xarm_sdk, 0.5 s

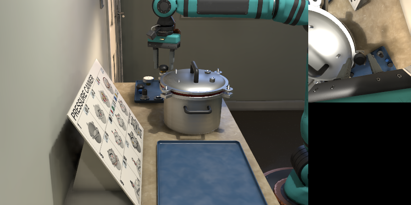R 670 -99 1051, 0 0 -100, 90 -43 0, 47. Camera 820 1115 1439, -9 -91 -40, -100 9 0
arm.set_servo_cartesian([669.6, -99.0, 1051.3, -180.0, 0.2, 64.6])
arm.set_gripper_position(363)

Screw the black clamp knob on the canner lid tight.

arm.set_servo_cartesian([669.7, -99.4, 1051.3, -179.8, 0.0, 139.7])
